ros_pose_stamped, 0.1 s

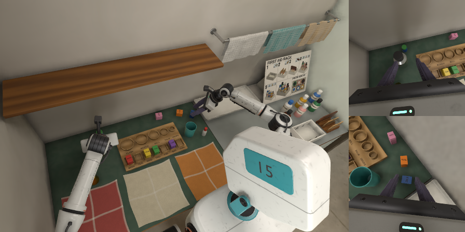R 646 -233 818, 35 36 -87, 71 -71 -1, 57. L 578 324 950, 57 -8 -82, -14 -99 0, 63. Base. Camera 39 354 1792, 50 -37 -79, -47 -88 12
right_pose: {position: {x: 0.6461, y: -0.2333, z: 0.8176}, orientation: {x: -0.893, y: -0.370, z: -0.238, w: 0.101}}
right_gripper: {position: 0.0574}
left_pose: {position: {x: 0.5778, y: 0.3238, z: 0.9500}, orientation: {x: 0.952, y: -0.065, z: 0.299, w: 0.022}}
left_gripper: {position: 0.0634}
base: {forward: 0.0000, left: 0.0000, turn_left: 0.000}

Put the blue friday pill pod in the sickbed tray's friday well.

right_pose: {position: {x: 0.6478, y: -0.2320, z: 0.8005}, orientation: {x: -0.892, y: -0.370, z: -0.239, w: 0.101}}
left_pose: {position: {x: 0.5824, y: 0.3432, z: 0.9525}, orientation: {x: 0.954, y: -0.015, z: 0.299, w: 0.007}}
left_gripper: {position: 0.0648}
